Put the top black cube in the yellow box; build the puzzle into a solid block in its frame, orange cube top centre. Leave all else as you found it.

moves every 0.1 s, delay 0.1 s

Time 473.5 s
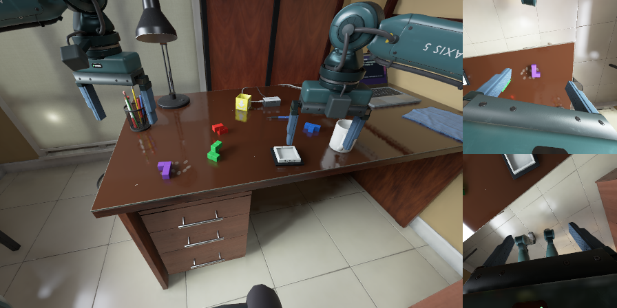C539 R544566336500600500599500486110e598522285 L440554344501600500401501513110e390510289

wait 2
B499502498
B498505495
B498507492
B497509490
B496512488
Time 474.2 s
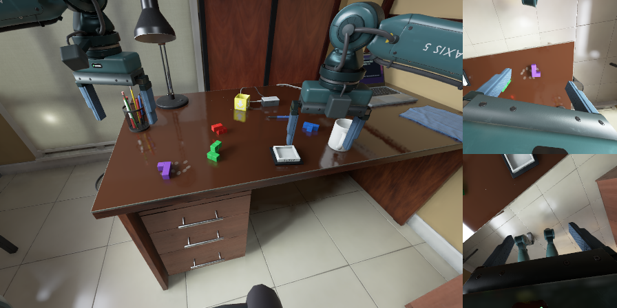C539 R544566336500600500599500486110e598522285 L440554344501600500401501513110e390510289

B496514486
B495516483
B494518481
B494520479
B493522477
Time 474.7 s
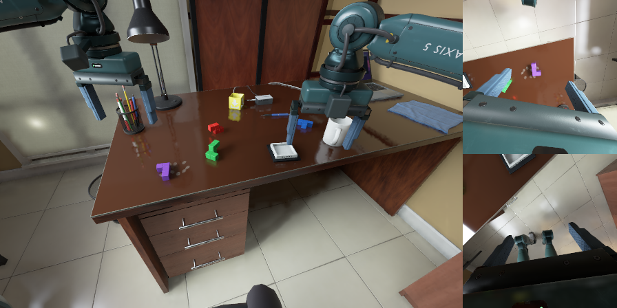C539 R544566336500600501599500487110e598522285 L440554344501600500401501513110e390510289

B493524475
B492526473
B492528471
B491530469
B490531467
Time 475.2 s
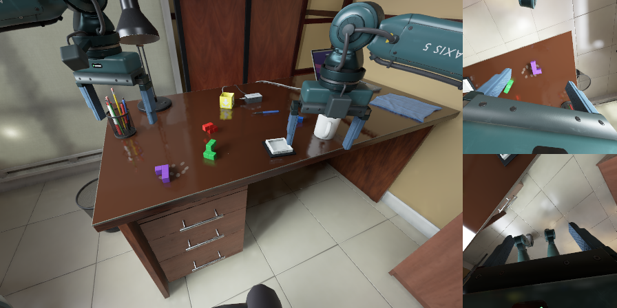C539 R544566336500600501599500487110e598522285 L440554344501600500401501513110e390510289

B490532466
B490534465
B490536463
B489537462
B489537461
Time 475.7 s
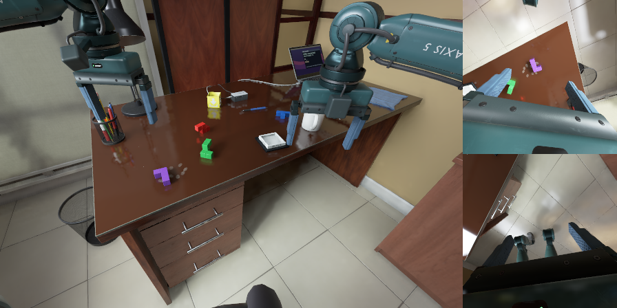C539 R544566336500600501599500487110e598522285 L440554344501600500401501513110e390510289

B489538460
B489539459
B488540458
B488541457
B488541457
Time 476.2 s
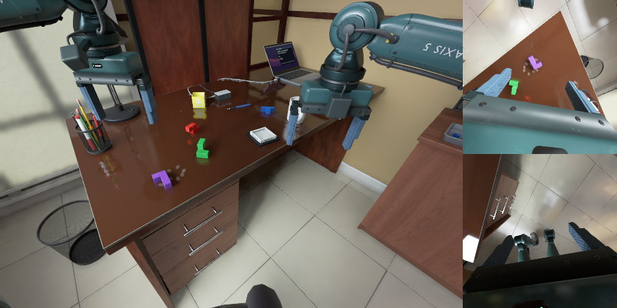C539 R544566336500600501599500487110e598522285 L440554344501600500401501513110e390510289

B488541457
B488542457
B488542457
B488542457
B488541457
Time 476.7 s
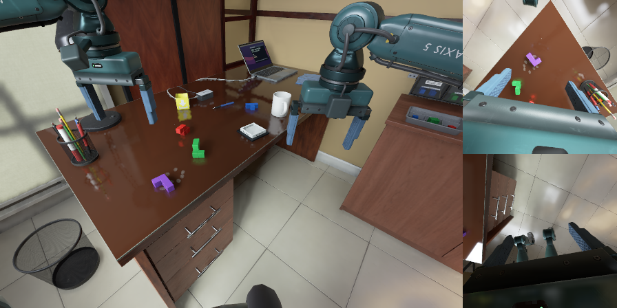C539 R544566336500600501599500487110e598522285 L440554344501600500401501513110e390510289

B488540458
B488540458
B488539459
B489539459
B489538460
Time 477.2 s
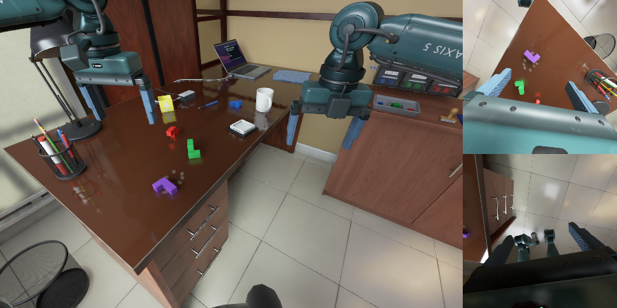C539 R544566336500600501599500487110e598522285 L440554344501600500401501513110e390510289

B489537462
B489536463
B490534464
B490533465
B491532467
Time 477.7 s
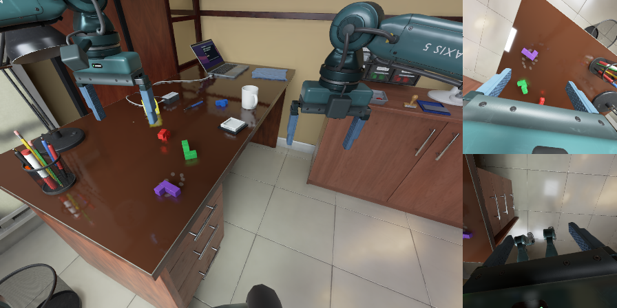C539 R544566336500600501599500487110e598522285 L440554344501600500401501513110e390510289

B491530469
B491528470
B492526472
B492525474
B493523476
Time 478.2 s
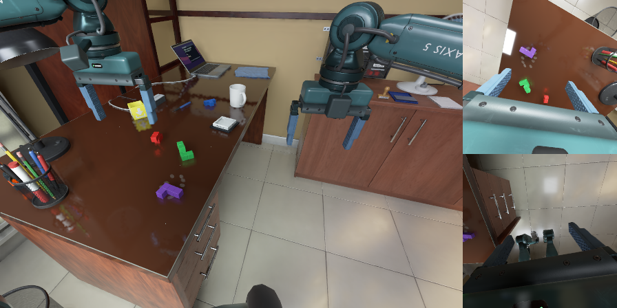C539 R544566336500600501599500487110e598522285 L440554344501600500401501513110e390510289

B493521478
B494519480
B495517482
B496515485
B496512487
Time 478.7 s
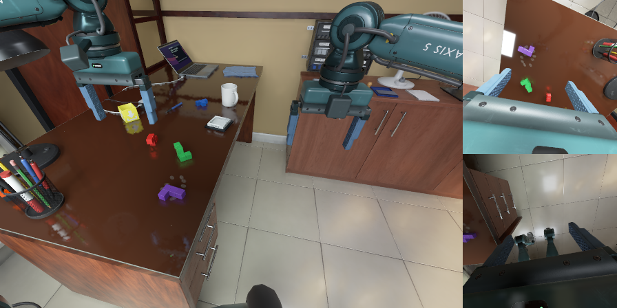C539 R544566336500600501599500487110e598522285 L440554344501600500401501513110e390510289

B496510489
B497508492
B498506495
B499503497
hold
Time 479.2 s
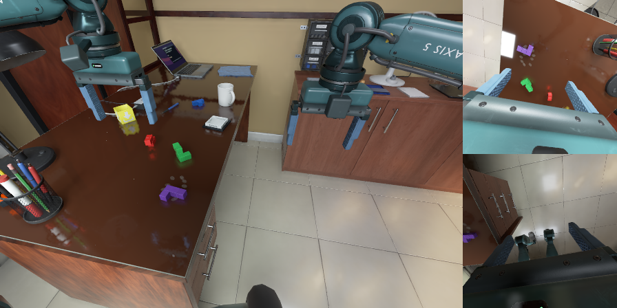C539 R544566336500600500599500486110e598522285 L440554344501600500401501513110e391510289

hold
hold
L493499493501497500460
L486498484501493499460
L478497475502487498460
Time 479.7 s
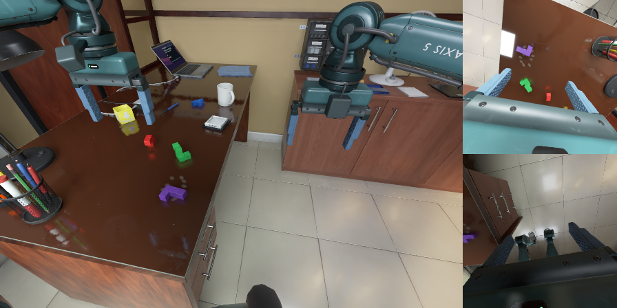C539 R544566336500600500599500487110e598522285 L437554341501600501400501508110e387511286

L473498469502483498500
L471499466502481497500
L470499465502479497460
L470499466502478496460
L471500467502477496460
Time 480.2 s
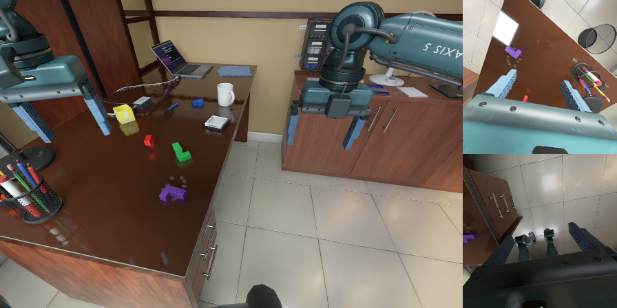C539 R544566336500600500599500487110e598522285 L422553323506600507404507473081e371524268

L470500470502477496460
L470500473502477495468
L477500481501482496500
L484500489500488498500
L487499493500491498500
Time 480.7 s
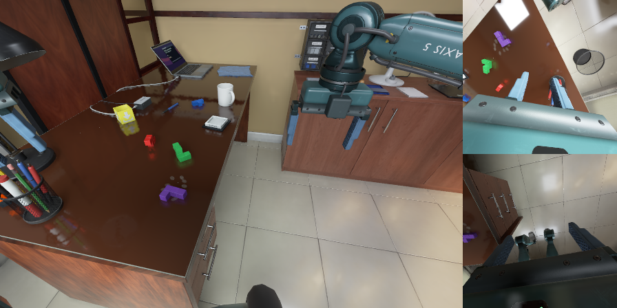C539 R544566336500600500599500487110e598522285 L409553311509599513420515442040e365539254

L487500493500492498500
L488500493500492498500
Re500501500 L483500493500489497500e498508485
L473500492501482495500e497509476
L461500493501476494500e497509471
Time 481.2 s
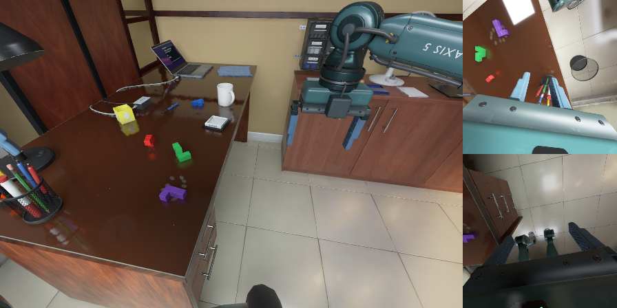C539 R544566336500600500599500487110e598522285 L400553307512598516435520427040e364545247

L459499497501475493500e499508476
L462499504500476492500e499504482
L462499510500476492500
L462500514500476492500
L465500517500476492500
